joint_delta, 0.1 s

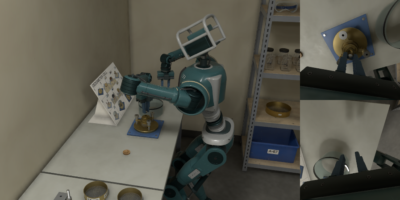R joints 117 73 -115 136 -84 85 -52, 311 -268 131, 0 1 -100, -92 -39 0, 30. L joints 111 27 -108 121 102 -74 60, 341 67 125, -1 0 -100, -48 -88 0, 17. Torso joints 343. Base. Camera -175 1576 989, 28 -85 -45, -95 -30 -1

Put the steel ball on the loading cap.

L496498498498496502501483 B500500500
